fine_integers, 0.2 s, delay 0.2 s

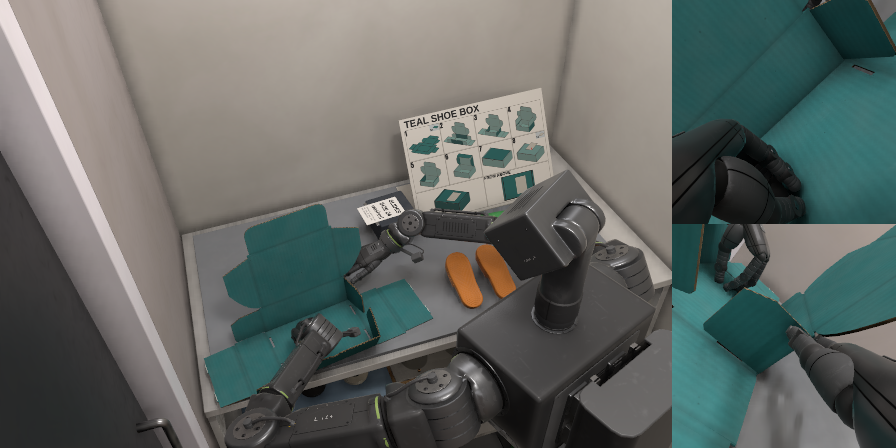R 602 -14 32, 9 27 -96, 30 91 28, 25, tips 47 87 63, 22 120 82, 3 129 86, -15 122 82, -33 103 72. L 512 193 28, 6 -1 -100, -98 20 -6, 5, tips 13 -31 105, 18 -48 106, 3 -48 106, -10 -48 103, -23 -50 92. Base. Camera -301 579 1203, 64 -38 -67, -57 -81 -9
60172,-1357,3243,4779,30236,4387,2487,4654,8699,6257,2194,12030,8156,335,12863,8564,-1467,12202,8193,-3339,10301,7170,51206,19256,2787,-19644,24043,-669,460,1266,-3068,10465,1775,-4756,10581,320,-4820,10561,-1045,-4821,10255,-2272,-5049,9159,0,0,0

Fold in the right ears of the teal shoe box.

59022,-1155,3468,4172,30391,4393,2489,4654,8697,6259,2285,12028,8058,335,12892,8530,-1469,12162,8150,-3341,10299,7087,51311,19334,2096,-19642,24009,-665,329,1352,-3223,10453,1777,-4796,10581,272,-4883,10579,-1047,-4816,10257,-2279,-5042,9161,1,-4,-2
